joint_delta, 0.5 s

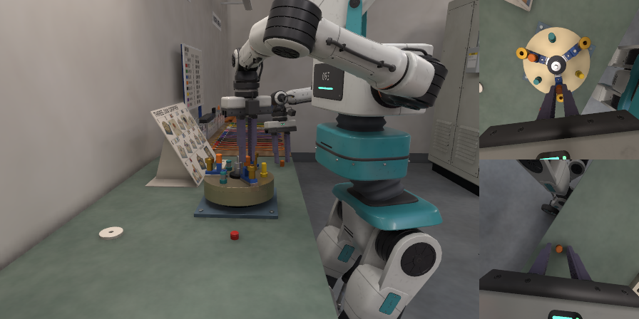R joints 98 132 -111 137 -96 85 -96, 149 -427 848, -4 15 -99, 98 22 0, 40. L joints 109 15 -99 106 -73 82 15, 370 8 976, 0 0 -100, -96 -29 0, 16. Torso joints 351. Base. Camera 509 881 1192, -13 -96 -24, -99 14 -1

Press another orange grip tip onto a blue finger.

R499497493496495493500500 L486499488502485487502484 B500500500
